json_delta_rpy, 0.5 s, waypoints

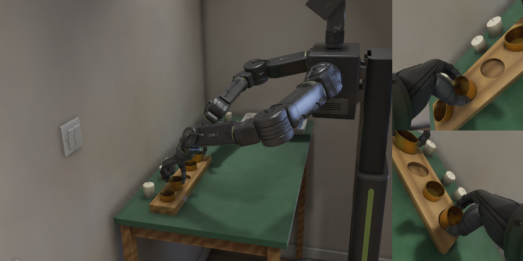R 546 144 62, 0 0 -100, 90 43 0, 43, tips 13 10 104, 20 66 106, 5 66 105, -8 36 47, -19 35 42. L 544 383 62, 0 0 -100, -100 8 0, 43, tips 12 -8 105, 21 -63 105, 5 -63 105, -9 -36 47, -18 -35 43. Base. Camera -8 1644 749, 32 -88 -35, -94 -33 -5

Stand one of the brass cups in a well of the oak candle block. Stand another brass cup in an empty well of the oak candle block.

{"right": {"position": {"x": -0.4, "y": 0.5, "z": -7.3}, "grip": 0.35, "thumb": {"thumb_x": 1.2, "thumb_y": 17.0, "thumb_z": -2.8}, "index": {"index_x": -1.2, "index_y": -9.1, "index_z": -1.1}, "middle": {"middle_x": 0.0, "middle_y": -8.5, "middle_z": -1.8}, "ring": {"ring_x": -0.1, "ring_y": 0.1, "ring_z": -0.2}, "little": {"little_x": 0.2, "little_y": 0.0, "little_z": 0.0}}, "left": {"position": {"x": -0.5, "y": 0.4, "z": -7.9}, "grip": 0.35, "thumb": {"thumb_x": 2.6, "thumb_y": -16.1, "thumb_z": -2.0}, "index": {"index_x": -0.9, "index_y": 7.7, "index_z": -1.5}, "middle": {"middle_x": -0.2, "middle_y": 8.3, "middle_z": -2.0}, "ring": {"ring_x": -0.3, "ring_y": 0.5, "ring_z": -0.3}, "little": {"little_x": 0.3, "little_y": 0.0, "little_z": -0.1}}}
